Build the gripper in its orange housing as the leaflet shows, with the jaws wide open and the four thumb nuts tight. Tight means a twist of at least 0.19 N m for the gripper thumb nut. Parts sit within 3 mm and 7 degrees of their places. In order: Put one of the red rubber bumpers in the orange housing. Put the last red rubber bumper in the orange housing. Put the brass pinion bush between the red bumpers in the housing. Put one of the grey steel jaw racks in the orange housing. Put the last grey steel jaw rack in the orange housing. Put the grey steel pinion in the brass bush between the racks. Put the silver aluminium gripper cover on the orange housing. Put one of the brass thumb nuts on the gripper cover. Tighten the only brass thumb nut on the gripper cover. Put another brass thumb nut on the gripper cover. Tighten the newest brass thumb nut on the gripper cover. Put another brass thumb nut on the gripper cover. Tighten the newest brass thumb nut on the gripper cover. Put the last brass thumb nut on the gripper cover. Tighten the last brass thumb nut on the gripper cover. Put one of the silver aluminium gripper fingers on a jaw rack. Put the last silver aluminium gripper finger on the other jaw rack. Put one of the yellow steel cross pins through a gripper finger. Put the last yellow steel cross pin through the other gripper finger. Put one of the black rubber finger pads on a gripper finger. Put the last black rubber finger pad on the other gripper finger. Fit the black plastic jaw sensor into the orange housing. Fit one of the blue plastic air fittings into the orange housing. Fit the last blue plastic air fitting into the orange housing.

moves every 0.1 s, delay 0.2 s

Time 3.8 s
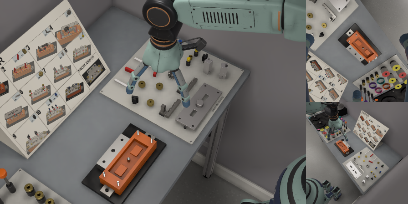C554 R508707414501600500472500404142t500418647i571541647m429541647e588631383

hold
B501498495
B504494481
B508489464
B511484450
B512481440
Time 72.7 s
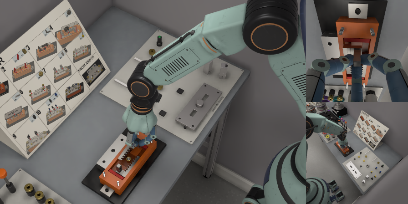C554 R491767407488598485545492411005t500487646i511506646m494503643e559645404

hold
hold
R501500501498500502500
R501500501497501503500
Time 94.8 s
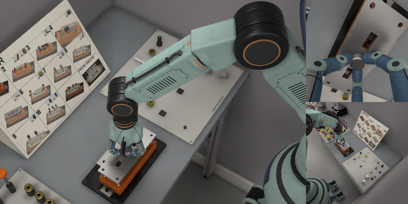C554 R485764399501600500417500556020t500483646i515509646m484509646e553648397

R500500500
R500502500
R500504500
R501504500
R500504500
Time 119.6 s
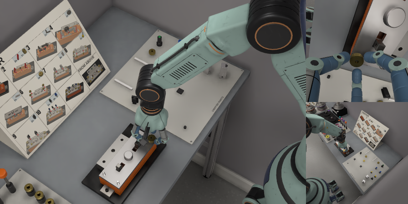C554 R502769413500600500415500552027t500478647i518511647m481511647e560643403

R500500500501444500500
R500500500500445500500
R500500500500445499500
R500500500500445500500
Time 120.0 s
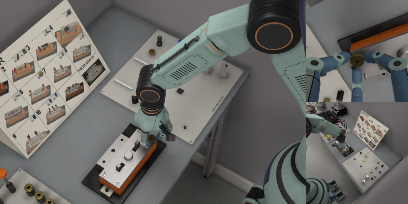C554 R502769413500600500404500471027t500478647i518511647m481511647e560643403

R500500500500444500500
R500500500501445500500
R500500500501445500500
R500500500500445500500
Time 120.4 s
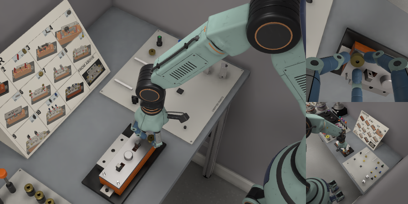C554 R502769413500600500457500410027t500478647i518511647m481511647e560643403

R500500500500445500500
R500500500500445500500
R500500500500444500500
R500500500500444500500
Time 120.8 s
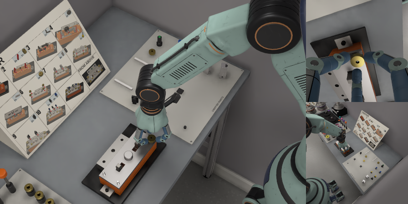C554 R502769413500600500537500407027t500478647i518511647m481511647e560643403

R500501500501451500500
R500504500501461500500
R500504500500473500500
R500502500
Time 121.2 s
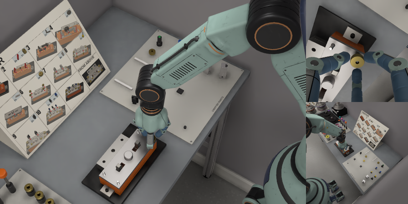C554 R502770413500600500589500455027t500478647i518511647m481511647e560644403

R500501500500498500500
R501500500500500500500
R500500500
hold
Rt500505500i495497500m505497500
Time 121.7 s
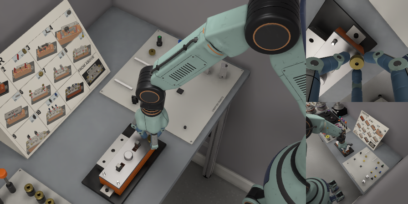C554 R502771413500600500594500465027t500478647i518511647m481511647e560644403

hold
Rt500505500i495497500m505497500
Rt500502499i497498498m503499498
Rt500505497i493496496m507496496
Rt500508496i489494494m511494494
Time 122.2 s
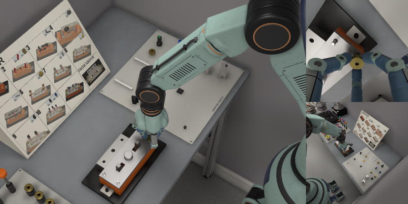C554 R502771413500600500594500465021t500482647i516509647m483509647e560644403

R500500500500507500500t500509496i488493494m512493494
R500500500500519500500t500507497i490494495m510494495
R500500500500533500500t500506498i492496496m508495496
R500499500500546500500
R500499500500553500500t500506497i491496496
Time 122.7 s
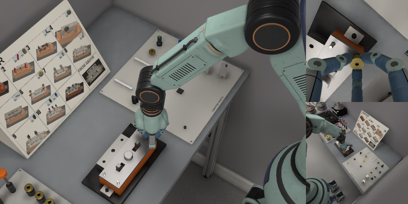C554 R502771413500600500581500441020t500483646i515508647m484509647e559644403

R500500500500554500500t500507496i490495495m509494495
R500500500500555500500t500508496i488495494m510493494
R500499500500555500500i488494494m511492494
R500499500500556500500
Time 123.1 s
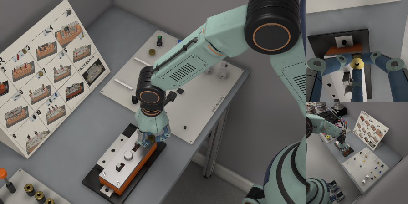C554 R502771413500600500514500401019t500483646i515508647m485509646e560644403

R500499501500556500500
R500499501500555500500i488495494m510493495
R500499500500556500500
R500499500500556501500
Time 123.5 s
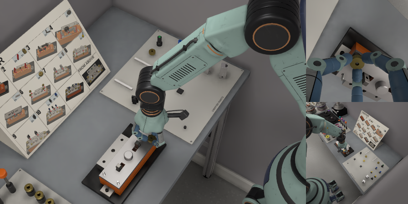C554 R502771413501600500436501423019t500483646i516508647m485509646e559644403

R500499501500556501500
R500499501500556500500
R500499501499555500500
R500499501499555500500
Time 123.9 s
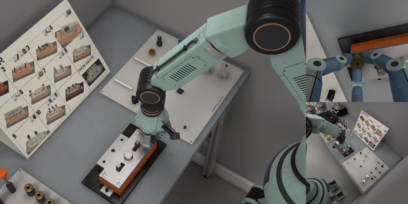C554 R502771413500600501401500486019t500483646i516509647m485509646e560644403

R500499501500555500500
R500499500500555500500
R500499500500555500500i486496494m509492495
R500499501500556500500
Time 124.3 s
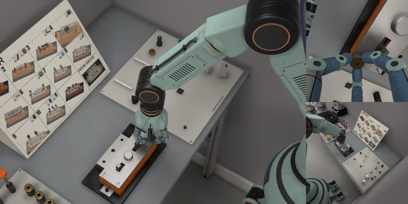C554 R502771413501600500430501571019t500482646i516508647m485509646e559644403

R500499501500555500500
R500499501500555500500
R500499500500555500500
R501499500500555500500t500509496i489495494
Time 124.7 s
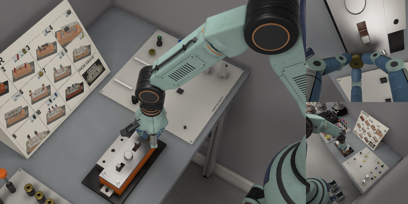C554 R502771413501600500507500600019t500482646i514509646m484508647e559644403

R501499500500556500500
R500499500500554500500
R500499500500555500500
R500499500500550500500
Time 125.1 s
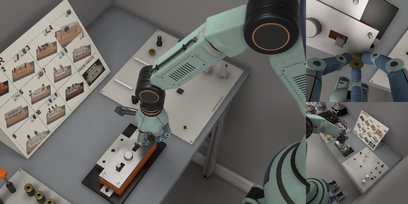C554 R502771413501600500578500563019t500482646i515509646m484508647e559644403

R500499500500539500500
R500499500501525500500m511494494
R500499500501512500500
hold
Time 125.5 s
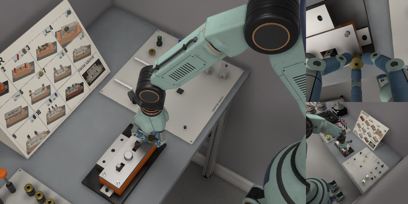C554 R502771413501600500600499509019t500482646i515509646m484508647e559644403

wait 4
R500498500
hold
hold
Rt500507497i492496496m509495496
Rt500502499i497499499m503498499
Rt500499500i501501500m499500500
Rt500497500i503501500m497501500
Rt500497500
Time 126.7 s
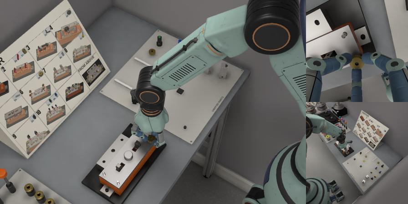C554 R502771413501600500600499506021t500482646i516509647m483509647e560644403

Ri501501500
R500500500500498500500i501501500m499501500
R500498500500487500500i501501500m500501500
R500496500500474500500
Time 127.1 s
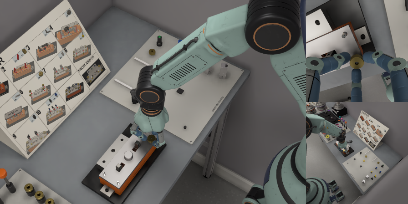C554 R502770413500600500600500506026t500479646i518510647m481510647e560644403

R500496500500460500500
R500498500500450500500
R500500500500446500500
R500500500500445500500
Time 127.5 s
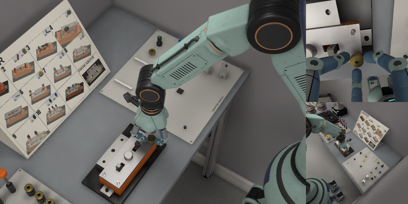C554 R502769413500600500587500550027t500478646i519511647m481511647e561643403

R500500500500445499500
R500500500500444499500
R500500500500444500500
R500500500500445500500
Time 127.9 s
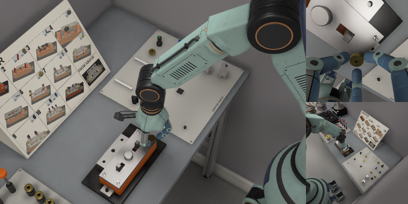C554 R502769413501600500522500598027t500478646i519511647m481511647e560643403

R501500501500445500500
R500500500500445500500
R500500500500444500500
R500500500500444500500
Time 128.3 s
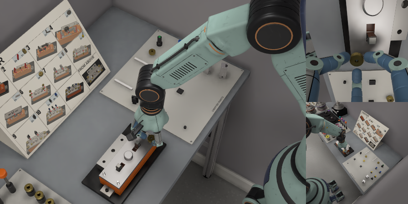C554 R502769413500600500443500582027t500478646i519511647m481511647e561643403

R500500500500445500500
R500500500500445500500
R500500500500445500500
R500500500500444500500
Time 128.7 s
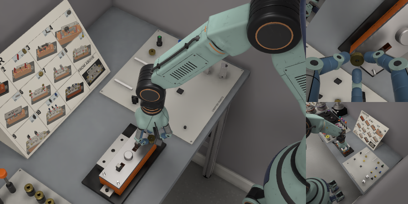C554 R502769413500600500401500513027t500478646i519511647m481511647e561643403

R500500500501444500500
R500500500501445500500
R500500500500444500500
R500500500500445499500
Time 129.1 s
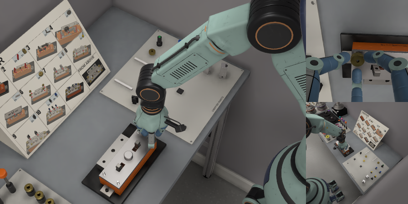C554 R502769413500600500424500435027t500478646i519511647m481511647e561643403

R500500500501445500500
R500500500500445500500
R500500500500445500500
R500500500500444500500
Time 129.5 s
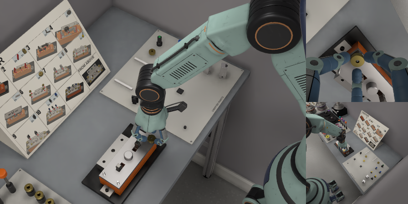C554 R502769413500600500497500400027t500478646i519511647m481511647e561643403

R500500500500445500500
R500500500500446500500
R500502500500455500500
R500504500500467500500
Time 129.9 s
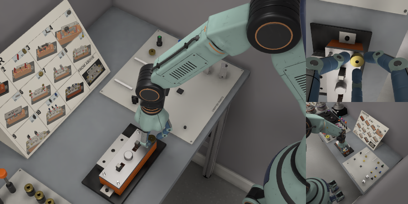C554 R502769413500600500565499424027t500478646i519511647m481511647e560643403

R500504500500482500500
hold
R500500500
hold
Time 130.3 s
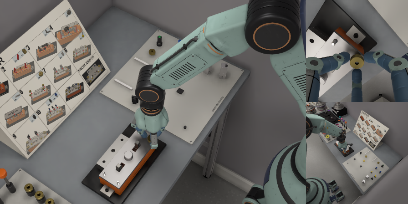C554 R502770413501600500594499465027t500478646i519511647m481511647e560644403

Rt500505500i495497500m505497500
hold
Rt500505500i495497500m505497500
Rt500501499i497498498m504498498
Rt500504497i493496496m508496495
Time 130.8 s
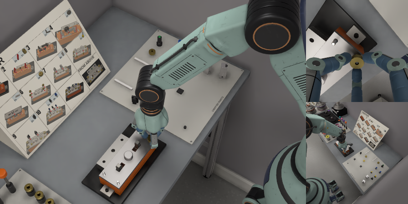C554 R502770413501600500594499465022t500482647i516509648m483510648e560644403

Rt500507496i490494494m512494493
R500500500500502500500m511494494
R500500500500512500500t500505498i493496496m509495496
R500500500500526500500
R500500500500540500500m508495496
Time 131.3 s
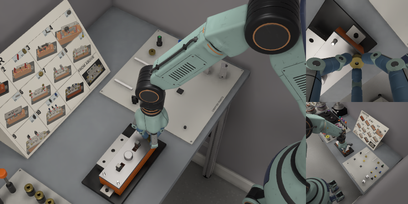C554 R502770413501600500592499462020t500482646i515508646m484509647e560644403

R500500500501550500500t500506498i491497496m508494496
R500500501501554500500t500507498i490496496m509493496
R500500501500555500500t500508497i489496495m510492495
R500500500500555500500i488495495
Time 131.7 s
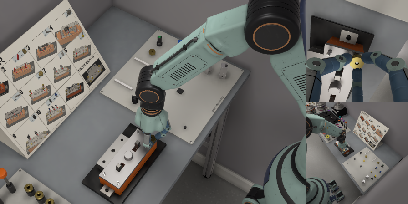C554 R502771413501600500560500420020t500482646i516508646m484510647e560644403

R500500500500556500500m511492494
R500500500500556500500
R500500501500556500500
R500500501500555500500
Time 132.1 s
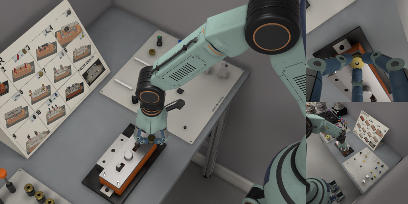C554 R502771413501600500471500404019t500483646i516509646m485510647e560644403

R500500500500555501500
R500500500500555501500
R499500501500555500500m510491494
R499500501499555500500
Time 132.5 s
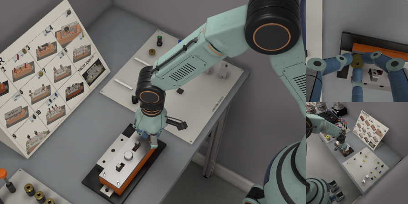C554 R502771413500600500410500457019t500483646i516509647m485510647e560644403

R500500501500556500500
R500500501500556500500
R500500501500555500500i487496494m509492495
R500500501500555500500
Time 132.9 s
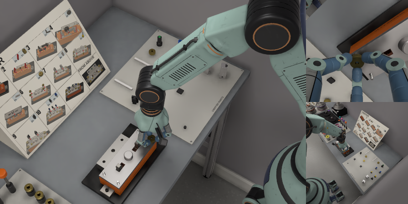C554 R502771413501600500407501538019t500482646i516508647m485509646e559644403

R500500501500555500500
R500500501500555501500
R500500500500555501500
R500500500500555500500
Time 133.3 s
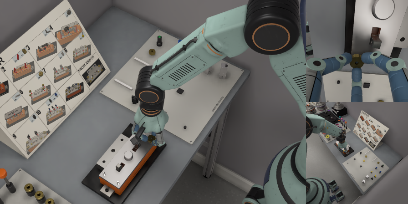C554 R502771413501600500465500594019t500482646i515508646m484508646e559644403

R500500500500556500500
R500500500500555500500
R500500500500555500500
R500500500500555500500
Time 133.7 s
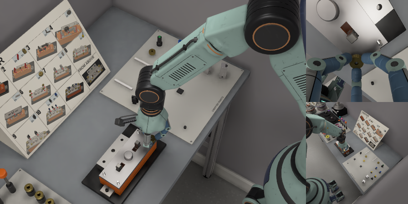C554 R502771413500600500546500589019t500482646i515508646m484508647e560644403

R500500500500553500500
R500500500500545500500
R500500500500534500500
R500500500500519500500
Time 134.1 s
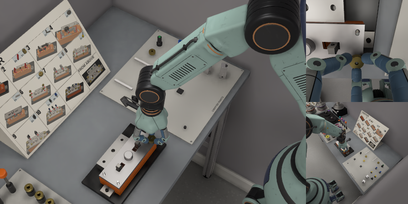C554 R502771413500600500596500528019t500482646i515509646m484508647e560644403

Rt500507497i491497496m508493496
Rt500506498i493498497m507494497
Rt500506497
Ri493497497
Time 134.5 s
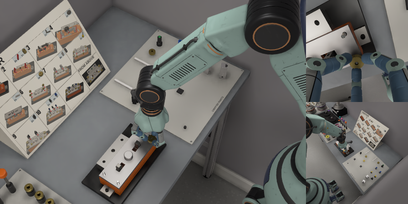C554 R502771413500600500600500505020t500482646i515509646m484508647e560644403

hold
R500501500
hold
R500501500
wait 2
Rt500503499i496498498m504497498
Rt500501500i499500500m501500500
Rt500498500i502501500m498501500
Rt500497500i502502500m497501500
hold
Rt500499500
R500499500500493500500i502500500m499501500
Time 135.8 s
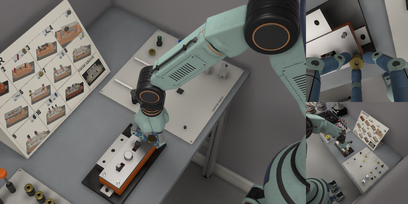C554 R502771413500600500600500505026t500479646i517510646m481510647e559644403

R500496500500481500500m500501499
R500496500500467500500t500499500i501500500
R500498500500455500500
R500499500500448500500
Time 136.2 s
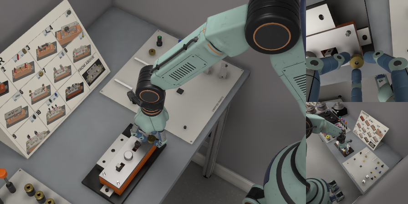C554 R502770413500600500595500532027t500479646i519510646m481510646e560644403

R500500500500445500500
R500500500500445500500
R500500500500445500500
R500500500500445500500
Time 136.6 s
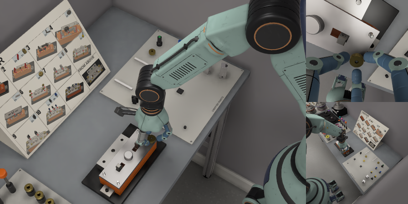C554 R502770413501600500542500591028t500478646i519511646m481511646e560643403

R500500500500445500500
R500500500500444500500
R500500500500445500500
R500500500500445500500
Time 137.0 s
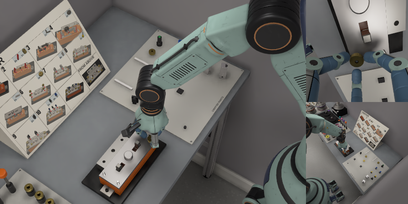C554 R502770413500600500461500592028t500478646i519511646m481511646e560643403

R500500500500445500500
R500500500500445500500
R500500500500444500500
R500500500500445500500
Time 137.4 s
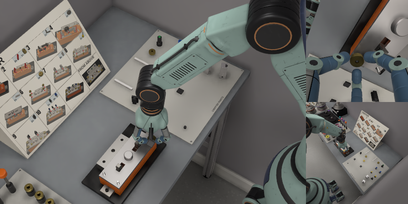C554 R502770413500600500406500533028t500478646i519511646m481511646e560643403

R500500500500445500500
R500500500501445500500
R500500500501445500500
R500500500500446499500
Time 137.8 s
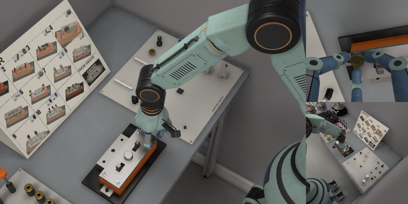C554 R502770413500600500412500452028t500478646i519511646m481511646e560643403

R500500500500444499500
R500501500500450500500
R500504500500460500500
R500504500500475500500
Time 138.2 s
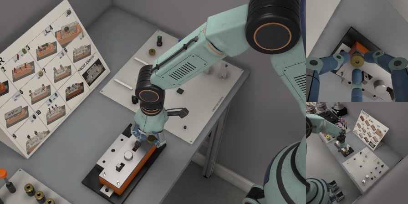C554 R502770413501600500465500406028t500478646i519511646m481511646e560644403

R500502500500489500500
R500501500m500501501
hold
R500501500500500500500
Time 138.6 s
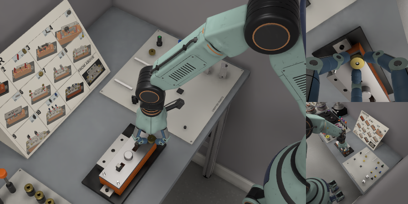C554 R502771413501600500495500400027t500478646i519511646m481510646e559644403

Rm500502500
Rm500502500
Rt500504500i496498500m505498500
Rm504498500
Rt500504500i496498500m504498500
Rt500504500i500500499m500501500
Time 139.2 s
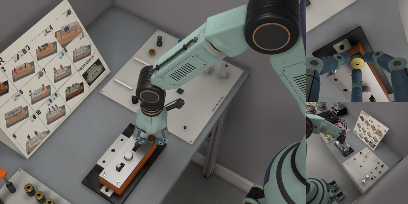C554 R502771413500600500496500400023t500481646i517510647m483509647e559644403

Rt500504498i493496497m507497497
Rt500514493i480489489m520489489
Rt500522487i470483479m530483478
Rt500525485i468482475m533481474
R500500500500507500500m532482475
R500500500500519500500
R500499500500533500500
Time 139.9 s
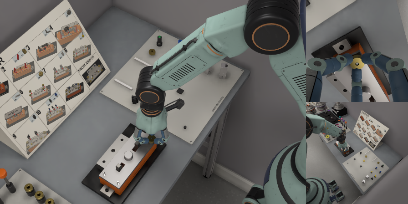C554 R502771413501600500494500400017t500484646i515508646m485508646e559644403

R500499500500545500500
R500500500500553500500
R500500500500555500500
R500499500500555500500
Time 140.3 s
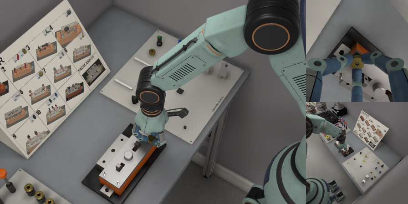C554 R502771413500600500443500418017t500484645i515508646m485509646e559644403

R499499500500555500500
R499499500500556500500
R500499501500555500500
R500499501500555500500
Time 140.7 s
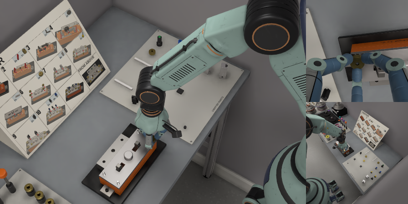C554 R502771413501600500401501487017t500484646i515508646m486508646e559644403

R500499500500555500500
R500499500500556500500i467485476m530481476
R500499501500556501500
R500499501500549501500
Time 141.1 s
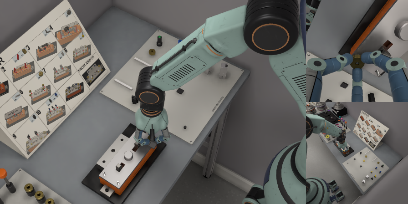C554 R502771413501600500424501565017t500484646i516507646m486509646e559644403

R500499501500540500500
R500499501500532500500
R499499501500526500500
R499499501500522500500
